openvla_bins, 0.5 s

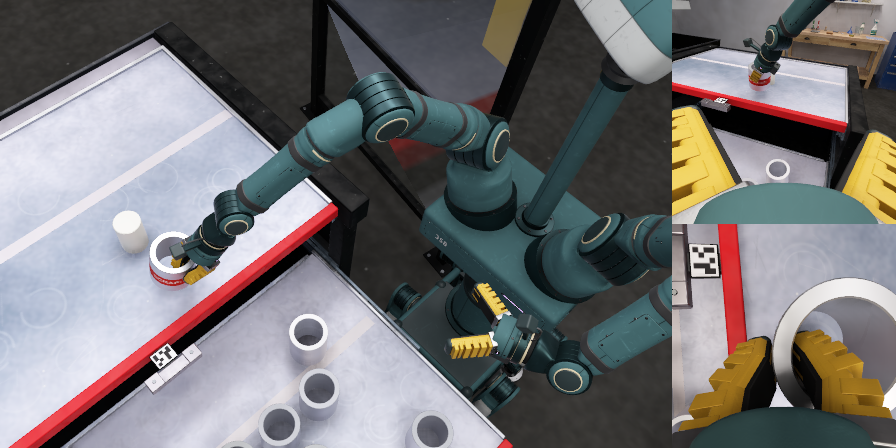R -305 94 1326, -58 59 56, -67 -74 8, 10. L 214 158 1120, -88 -40 27, 48 -68 55, 87. Camera 2230, 5 -52 -85

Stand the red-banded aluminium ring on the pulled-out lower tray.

214 139 117 131 122 105 15 128 128 128 128 128 128 254
